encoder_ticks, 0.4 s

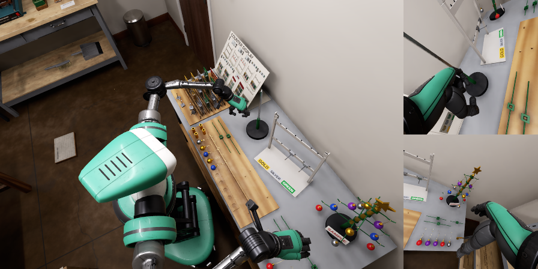R joints -2 128 36 95 114 -72 27, 506 -309 433, 0 0 -100, 100 0 0, 96, tips 15 -12 123, 21 106 124, 4 106 125, -13 107 122, -28 104 102. L joints 84 87 -73 107 97 -55 -8, 502 366 157, -1 -4 -100, -90 43 -1, 18, tips 17 -24 107, 17 -70 107, 6 -43 74, -10 -40 66, -21 -39 60. Torso joints 223. Base. Camera 354 -392 1301, -5 51 -86, 98 -12 -13
2026,3501,2459,3126,3347,1233,2350,96,15,-12,123,21,106,124,4,106,125,-13,107,122,-28,104,102,3000,3043,1217,3261,3151,1423,1961,18,17,-24,107,17,-70,107,6,-43,74,-10,-40,66,-21,-39,60,223,0,0,2048

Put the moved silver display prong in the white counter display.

2026,3502,2458,3126,3347,1234,2350,96,15,-12,123,21,106,124,4,106,125,-13,107,122,-28,104,102,2976,3182,1216,3217,3309,1412,1747,18,17,-24,107,17,-70,107,6,-43,74,-10,-40,66,-21,-39,60,223,0,0,2048
